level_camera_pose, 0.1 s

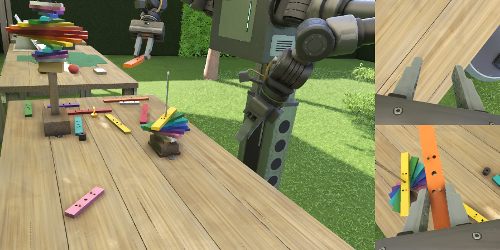R -138 147 989, -9 74 -66, -99 0 13, 23. L 178 293 733, -34 91 25, 60 0 80, 42. Base. Camera 427, 3 36 93, 100 -9 0
R466537497491574434401500513023 L544573433466591525560500580042 B500500500

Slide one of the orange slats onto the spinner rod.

R475535486500574433400500499000
